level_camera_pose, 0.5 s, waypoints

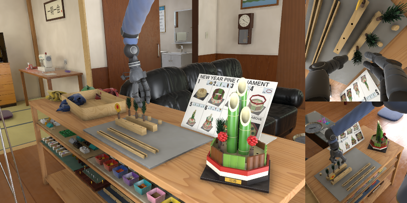R -65 328 1254, 16 98 -6, 33 1 94, 44, tips 0 -34 176, 15 33 178, -15 32 178. Camera 476, -1 25 97, 100 4 0
R484582564516598494533501594044t500500500i500500500m500500500

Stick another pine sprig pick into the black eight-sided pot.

R484583563517598495533500594040t500504500i500496500m500495500
